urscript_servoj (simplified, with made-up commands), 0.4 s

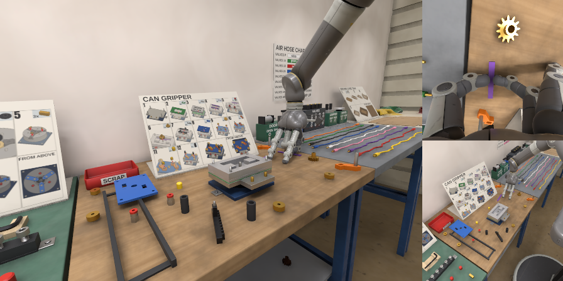R joints 43 65 23 76 -41 53 -129, 631 -301 4, -1 4 -100, -21 98 4, 5, tips 0 -18 158, 30 114 166, 0 11 160, -30 116 164. Torso joints 880. Base. Camera 153 340 241, 85 -48 -22, -50 -86 -6
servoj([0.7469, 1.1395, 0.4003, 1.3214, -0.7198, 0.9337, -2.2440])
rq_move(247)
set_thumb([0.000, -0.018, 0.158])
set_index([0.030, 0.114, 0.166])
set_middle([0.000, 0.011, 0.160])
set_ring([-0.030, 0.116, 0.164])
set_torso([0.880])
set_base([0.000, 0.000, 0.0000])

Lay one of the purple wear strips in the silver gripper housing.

servoj([0.7504, 1.1121, 0.4049, 1.3356, -0.7137, 0.9504, -2.2432])
rq_move(255)
set_thumb([0.000, -0.014, 0.157])
set_index([0.030, 0.111, 0.168])
set_middle([0.000, 0.006, 0.158])
set_ring([-0.030, 0.106, 0.170])
set_base([0.000, 0.000, -0.0001])
